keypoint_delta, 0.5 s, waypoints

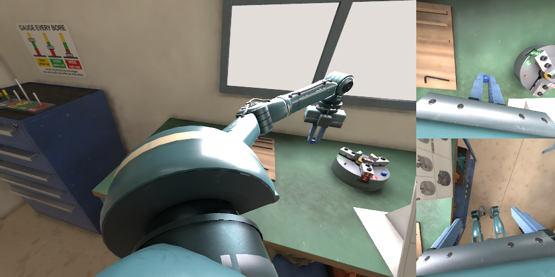R 451 155 -81, 0 100 0, 18 0 -98, 110. L 399 352 521, 0 100 0, 91 0 -42, 13. Base. Head 80 34. Camera 488, 0 56 83, 100 0 0

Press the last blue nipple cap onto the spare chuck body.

R500500500 L500500500495500502505500497 B598424540 E500500
